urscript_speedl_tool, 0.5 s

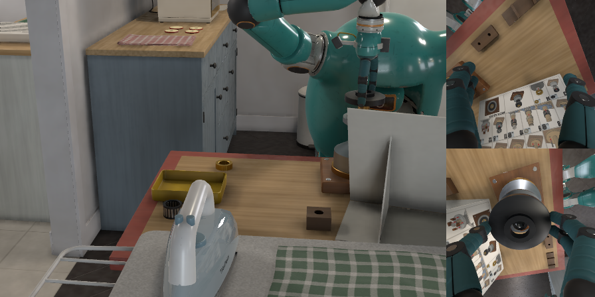R 327 388 1386, 0 100 0, 32 0 95, 84, tips 0 -52 145, 12 48 146, -12 49 146. L 630 387 1324, 0 100 0, 70 0 -72, 126, tips 0 75 145, 12 -74 147, -12 -74 147. Camera 610, 0 35 94, 100 0 0

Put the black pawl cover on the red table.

speedl(in_tool([0.002, -0.002, -0.026, 0.00, 0.00, 0.00]), a=5) # right
rq_move(116) # right
set_thumb([0.000, 0.000, 0.000]) # right
set_index([0.000, 0.000, 0.000]) # right
set_middle([0.000, 0.000, 0.000]) # right
speedl(in_tool([0.000, 0.000, 0.000, 0.00, 0.00, 0.00]), a=5) # left
rq_move(0) # left
set_thumb([0.000, 0.000, 0.000]) # left
set_index([0.000, 0.000, 0.000]) # left
set_middle([0.000, 0.000, 0.000]) # left
